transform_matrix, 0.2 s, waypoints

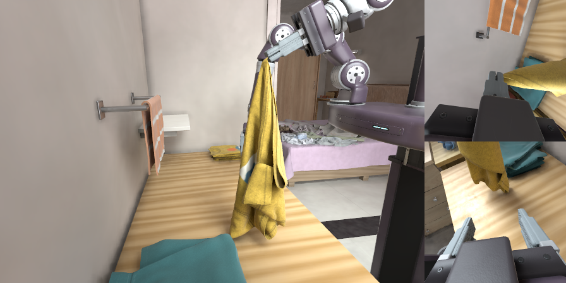R 444 -111 965, 28 77 -58, 94 -34 -1, 80. L 490 108 1261, 86 -15 -48, -49 0 -87, 1. Base. Camera 698 608 1212, -14 -96 -26, -99 15 -3
right matrix: 0.203 0.939 0.277 0.444 0.540 -0.343 0.769 -0.111 0.817 -0.006 -0.577 0.965; gripper: 0.080
left matrix: -0.133 -0.485 0.864 0.490 -0.988 -0.001 -0.152 0.108 0.074 -0.874 -0.479 1.261; gripper: 0.001
base: 0.000 0.000 0.000

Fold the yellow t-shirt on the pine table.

left matrix: -0.133 -0.484 0.865 0.490 -0.988 -0.001 -0.152 0.107 0.074 -0.875 -0.479 1.261; gripper: 0.000
